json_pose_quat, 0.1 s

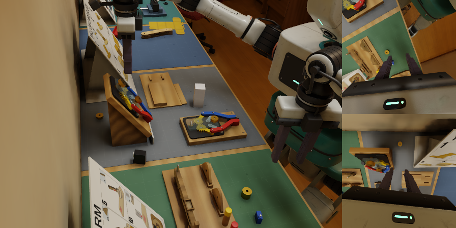R 506 -391 204, 1 0 -100, -46 -89 0, 40. L 331 110 158, 0 0 -100, -81 59 0, 50. Base. Camera 869 368 700, -45 -63 -64, -84 55 5
{"right": {"position": [0.506, -0.391, 0.204], "rotation": [0.001, 0.971, -0.237, 0.004], "gripper": 0.040}, "left": {"position": [0.331, 0.110, 0.158], "rotation": [0.001, 0.454, -0.891, 0.001], "gripper": 0.050}, "base": [0.000, 0.000, 0.000]}

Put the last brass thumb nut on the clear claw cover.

{"right": {"position": [0.494, -0.407, 0.204], "rotation": [0.001, 0.967, -0.254, 0.004]}, "left": {"position": [0.331, 0.107, 0.158], "rotation": [0.001, 0.450, -0.893, 0.001]}, "base": [0.000, 0.000, 0.022]}
